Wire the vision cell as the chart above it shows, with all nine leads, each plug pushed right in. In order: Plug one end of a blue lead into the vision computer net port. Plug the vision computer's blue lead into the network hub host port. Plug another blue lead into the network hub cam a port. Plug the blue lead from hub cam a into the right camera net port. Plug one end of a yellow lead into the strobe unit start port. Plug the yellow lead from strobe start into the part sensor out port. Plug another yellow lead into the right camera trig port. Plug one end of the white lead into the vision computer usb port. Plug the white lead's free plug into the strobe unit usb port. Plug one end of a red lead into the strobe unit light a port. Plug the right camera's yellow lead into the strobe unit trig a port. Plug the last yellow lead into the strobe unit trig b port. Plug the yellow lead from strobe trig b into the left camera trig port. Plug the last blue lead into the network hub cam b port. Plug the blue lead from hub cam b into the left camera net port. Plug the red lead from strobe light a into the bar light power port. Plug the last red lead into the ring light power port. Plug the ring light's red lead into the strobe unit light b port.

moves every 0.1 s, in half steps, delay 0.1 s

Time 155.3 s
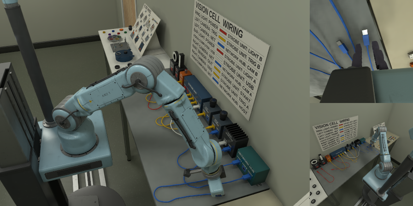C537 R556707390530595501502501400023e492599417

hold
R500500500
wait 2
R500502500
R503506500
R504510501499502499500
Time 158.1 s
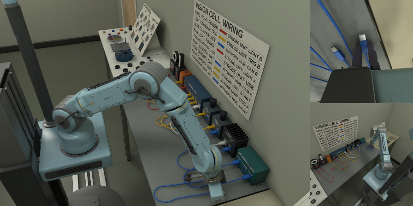C537 R557713390531595500501500400014e495603416

R513474504
R517472506
R527472507500492500500
R537474512500484500500
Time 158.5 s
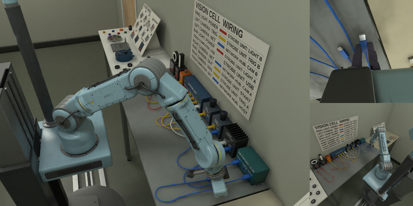C537 R560708390531595500501500400014e494601419

R542482514500478500500
R545488517500476500500
R545490520500474500500
R542490526500476500500
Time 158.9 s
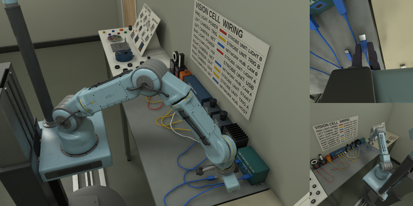C537 R569704393530595505516500401014e496604420

R532494536500484497500
R524498547
R514498551
R507502547
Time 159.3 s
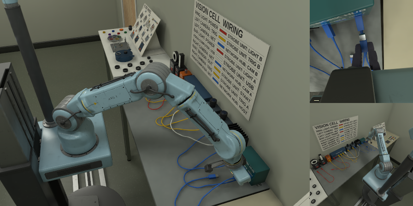C537 R576702401530595508528500404014e499607422

R504510538500498500500
R505518531
R507522518
R508520509
